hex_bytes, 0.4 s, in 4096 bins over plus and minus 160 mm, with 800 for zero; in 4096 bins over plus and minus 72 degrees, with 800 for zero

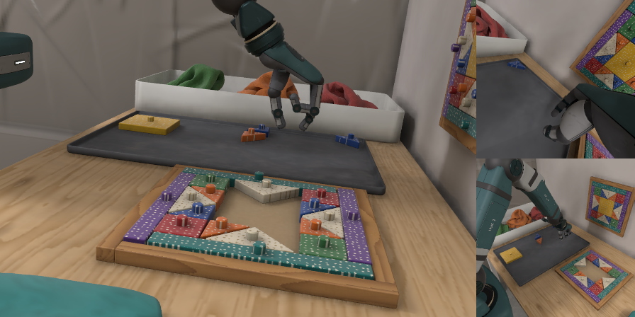R 108 162 802, 2 99 12, 100 -1 -4, 11, tips 15 28 124, 15 65 125, 6 44 73. Base. Camera 1033, 3 28 96, 100 -9 0

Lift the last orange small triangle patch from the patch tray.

CEC61590B82786B750E368008008008008008008027FD811800800800
